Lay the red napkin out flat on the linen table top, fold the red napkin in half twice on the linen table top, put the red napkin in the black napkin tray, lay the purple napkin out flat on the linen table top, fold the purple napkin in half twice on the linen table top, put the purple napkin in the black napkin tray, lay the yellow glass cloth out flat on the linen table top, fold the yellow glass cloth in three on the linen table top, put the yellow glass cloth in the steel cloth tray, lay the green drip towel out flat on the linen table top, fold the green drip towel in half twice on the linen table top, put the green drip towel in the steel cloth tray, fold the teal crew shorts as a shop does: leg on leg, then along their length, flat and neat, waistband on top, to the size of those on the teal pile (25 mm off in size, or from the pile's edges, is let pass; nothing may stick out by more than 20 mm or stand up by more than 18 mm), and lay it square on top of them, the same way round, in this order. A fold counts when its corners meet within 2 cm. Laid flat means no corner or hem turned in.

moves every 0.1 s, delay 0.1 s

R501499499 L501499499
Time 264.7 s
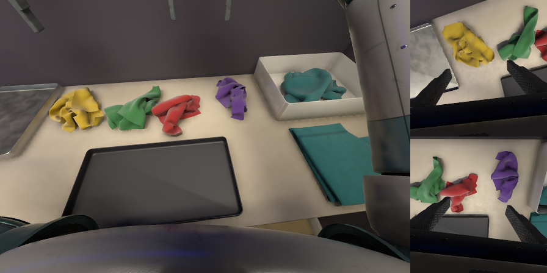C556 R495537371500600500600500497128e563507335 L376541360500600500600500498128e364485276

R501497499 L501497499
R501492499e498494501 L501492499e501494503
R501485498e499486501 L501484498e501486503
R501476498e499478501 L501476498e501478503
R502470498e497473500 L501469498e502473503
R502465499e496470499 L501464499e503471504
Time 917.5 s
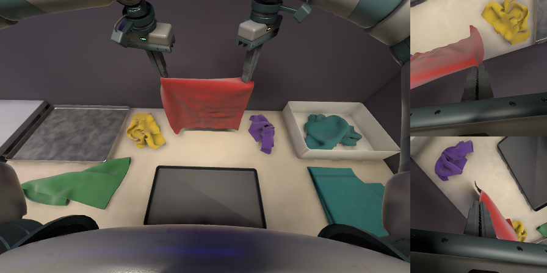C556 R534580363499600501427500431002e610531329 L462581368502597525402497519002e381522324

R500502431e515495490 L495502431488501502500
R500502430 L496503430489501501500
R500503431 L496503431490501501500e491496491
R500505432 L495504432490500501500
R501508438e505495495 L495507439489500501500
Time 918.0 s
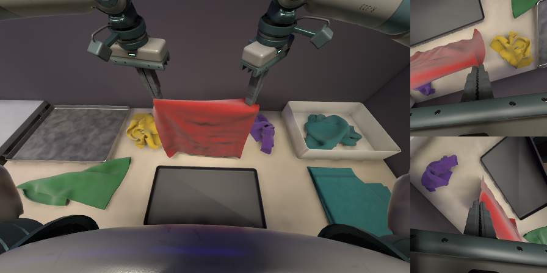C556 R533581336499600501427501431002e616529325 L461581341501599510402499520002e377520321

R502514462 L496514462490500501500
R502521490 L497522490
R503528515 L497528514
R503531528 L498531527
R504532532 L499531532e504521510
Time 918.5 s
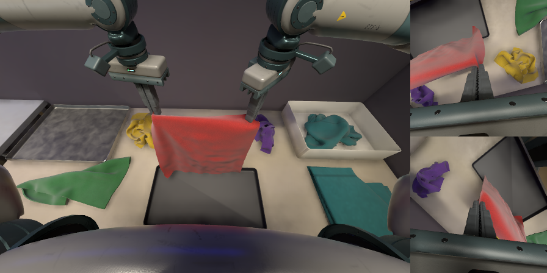C556 R533588328499600500427499431002e617530325 L460588333501600500402501520002e376522321

R504531533 L499530533500501501500
R504529534 L499529534
R504529534 L499529535
R504530535 L499530536502500501500
R504531535502500499500 L499531536503499501500
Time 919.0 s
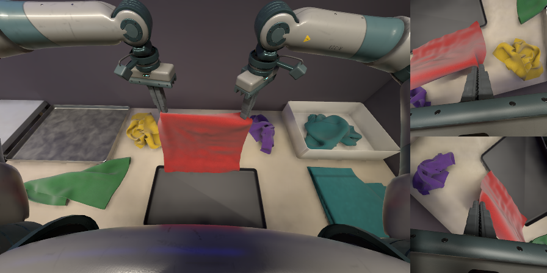C556 R534600342499600499427499431002e617540326 L461601348501600499402501520002e378531325

R504533534503500499500 L498532534504498500500e506517507
R503533533 L498532532505497500500
R503534532503500499500 L498533531506496500500
R503535531504500499500e493518505 L498534531506496500500
R503535532 L498535531506496500500
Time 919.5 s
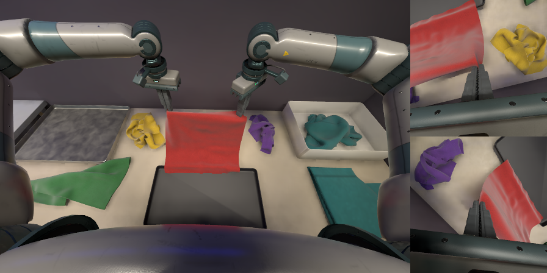C556 R534613356499600502427501431002e615549328 L461614362501600504401500516002e381538329

R502535532504500499500 L499534531506496500500
R502534532504500499500 L499533531507494500500
R502534532506500499500 L499534532508491499500
R502534532507501499500 L499534533509489498500
R502534532507500499500e493513503 L499535533509488498500e508521505
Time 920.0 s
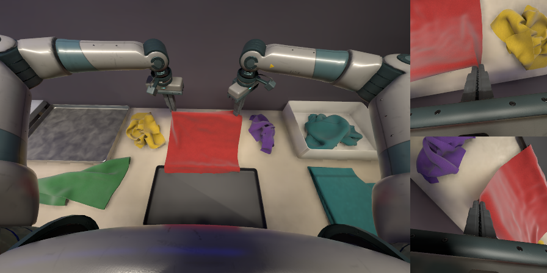C556 R534627370500600507428504431002e612555329 L462627375501599513400500507002e384546331

R502534533507500499500e489518504 L499534532509487498500
R502533534507500499500 L499534532510487498500
R502534533507500500500 L500534532510486497500
R501534533508500500500 L500534533510485496500
R501533534508500500500 L500534533509484495500
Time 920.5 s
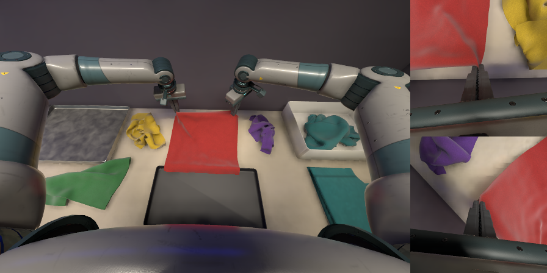C556 R535642384500599515427511432002e608563331 L462642389501597525401504488002e388556333

R501532535509500499500 L500533533510482494500
R501532534509500499500 L500532534510481493500
R501533533509500499500 L501532534510481492500
R501533532509500500500 L501533533509482492500
R500533531509500500500 L501533531509483493500
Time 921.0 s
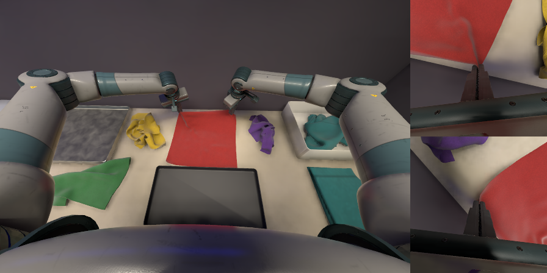C556 R536655399501597526427519434002e603571332 L462656404501593537408516465002e392567334

R500529526508500500500 L500529525508486494500
R500523519506500500500 L501523519506489495500
R500514511 L500514511
L500507504502497498500
hold
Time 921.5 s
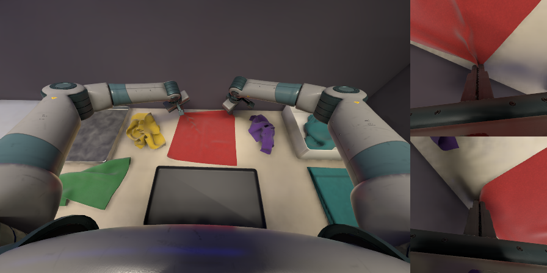C556 R536666408501594534427524436002e598578332 L462666413501589545416525452002e397577334

hold
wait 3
R499499499
L499499499
hold
hold
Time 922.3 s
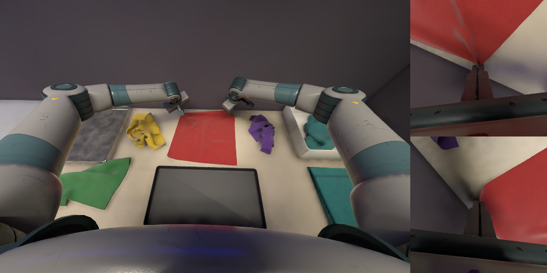C556 R536666408501594534427524436002e598579332 L462667413501589545417526451002e397578334

hold
hold
R500503503 L500501499
R500506506 L500504499
R500506505
R500503503
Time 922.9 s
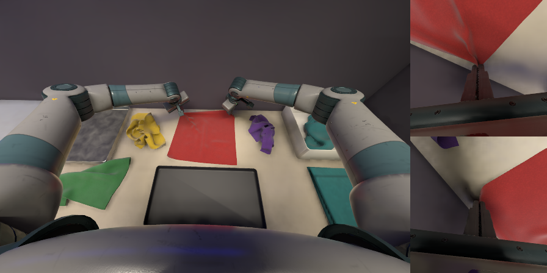C556 R536667410501594534427524436002e596580333 L462668413501589545417526451002e397579334

R501500500501500500500
R501499499
hold
hold
R500499499500500500519 L500499499500500500514
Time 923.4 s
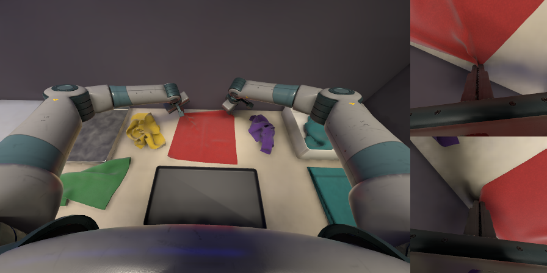C556 R536668410501594535427525436002e596580333 L462668413501589545417526451002e397579334

hold
hold
hold
R500498499500500500520 L500498499500500500514
R500497499 L500497499
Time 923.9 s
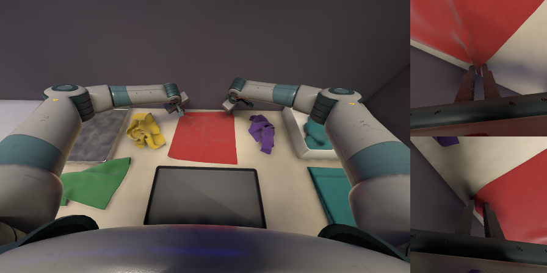C556 R536668410501594534427524436021e596580332 L462668413501589545417526451016e397579334

R500489496500500500507 L500490496500500500507
R500475491 L500478489
R501465488 L500470485501500500503
R500465488 L499469485
R501474491 L499476489e493486501
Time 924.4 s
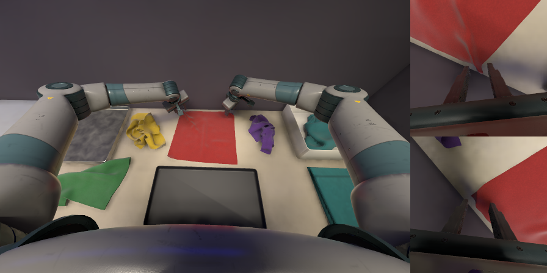C556 R536662408501594535427525436049e599577332 L462663411501589545417526451040e395576333

R500486495e501491502 L500486493
R500493498500500500505
hold
hold
R500499498500500500497
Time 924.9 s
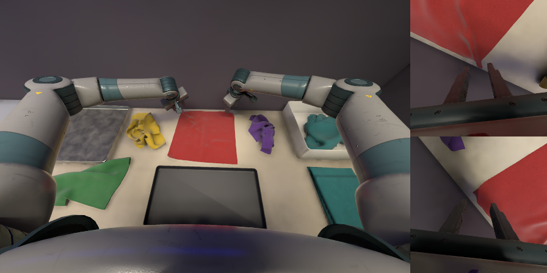C556 R536655407501594535427525436054e601572332 L462657408501589546417526452040e392572333

hold
R500499499
hold
hold
R500497496499496499500 L500496496499498499500
R500494492499492498504 L499493492498495498503
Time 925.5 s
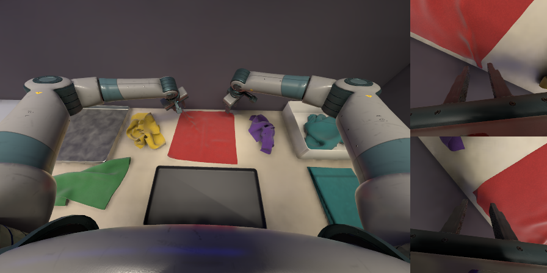C556 R536655406501594534428524436051e601572333 L462657408501589546417526451040e392572333

R500490487498486497500 L498489487497492498500
R500487484498481496500 L497487483496490497500
R500486481497478495500 L498485481495488496500
R499486479497477494500 L497485480495487496504
R499486479496477494500 L497485480495487496500
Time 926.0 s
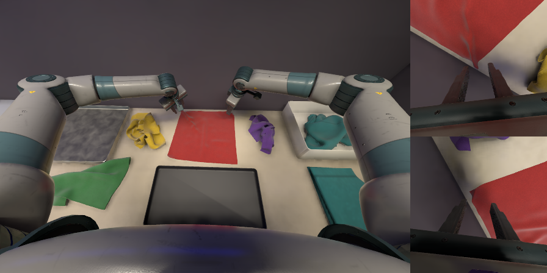C556 R535651401499595532446526420055e604569332 L461653403500591541425527440047e390570332

R499487479496477494500 L497486479495487496500
R499488479496477494500 L497487479495487496500
R500489479497477494504 L498488479495487496504
R500489479497477494500 L498489479494487496500
R500490478496477495500 L498489478494488496500
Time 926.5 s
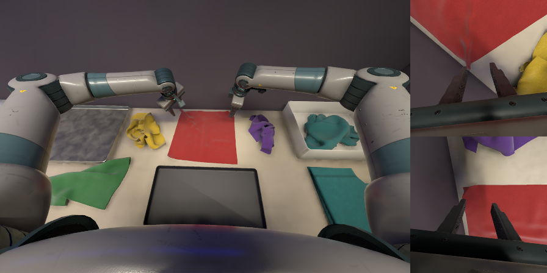C556 R535646393497596527477525406059e608564331 L460647395498594535439527425051e387568331

R500490479496477495500 L497490479494487496500
R500491479496477494500 L497491479495487496504
R500492479497477494500e500488501 L497492479495487496500
R500493478497477494500 L498492479495488496500
R500493479497477494500 L498493479495488496500
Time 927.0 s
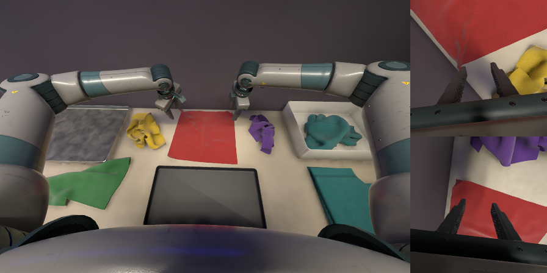C556 R535643385497598521511521403059e610560330 L459644386498596527455524414055e385568330

R500495478496476494504 L498494479495487496504
R501496478496476494500 L498496479495487496500
R501497478496477494500 L499496480495487496500
R501497478497477495500 L499498480495487497500
R500499478497477496500 L499498480495487497500
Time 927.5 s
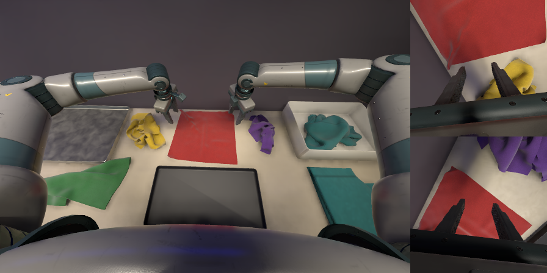C556 R535642376499599516545515412063e611556330 L458642378500598520473520406059e382568328

R500499478497476497500 L498499481496487498500
R499500478498476497500 L498500481497487498505
R499500479498476498503 L498500481497487499500
R499500479498476498500 L498501481497487499497
R499500479498476498496 L498501481497487499500
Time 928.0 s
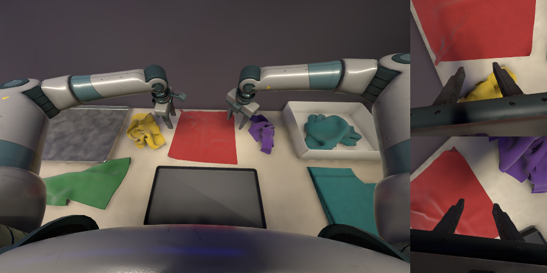C556 R535642367499599512575509434066e613554329 L457642370499599515494515401061e380570326

R500501478498476498497 L498502481497487499500
R500502478498476498500e504497498 L498502481498487499500
R500503478498477499500 L499502481498487499500e497502498
R500503477498476499500 L498502481498487499500
R499503477498476498500 L498503480497487499505
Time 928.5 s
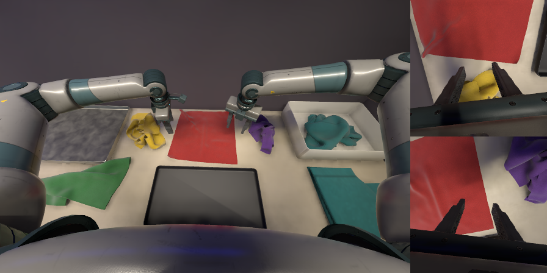C556 R535643359497600510591506460063e615553328 L457643363499599512511512401061e378571325

R499504477498476498504 L498504480497487499500
R499505478499476498500 L498505481497487499500
R499506478498476499497 L499505481497487499497
R500506477498476499500 L499505482497487499500
R500506477498476498500e499499501 L499506481498487499500
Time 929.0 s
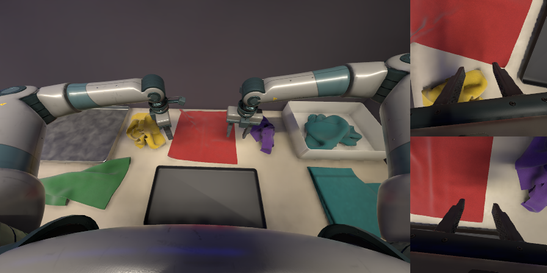C556 R535645349497600506600503497064e616553327 L456645355498600507532507405063e376573323

R500507477498476498500 L499507481498487499500
R500508477498476498500 L499508481498487499500
R500509477498476498500 L499508482497487499500
R500510476499476498505 L499509482497487499505
R501510477499476499500 L499510482497487499500
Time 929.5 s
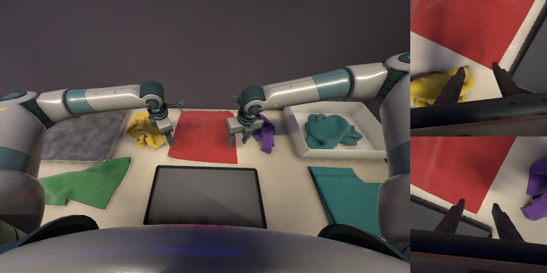C556 R535648341498600503596501528064e616553328 L455648349499600504547504412066e375576321

R500511477498476499500 L499511481497487499497
R500511478498477498500 L499511482498487499500
R500510480498480498500 L499511484498489499500
R500508485499485499500e495500503 L499509488498491499500
R500505491500491500503 L500505492
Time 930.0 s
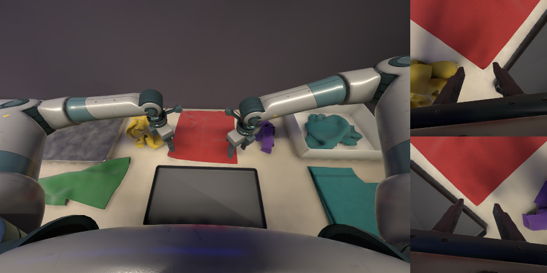C556 R535652333500600500582500557069e614555328 L455653342500600501562501422066e374580319

R500502495500495500500 L500502495
R500500497500498500495 L500500497500499500500
hold
hold
hold
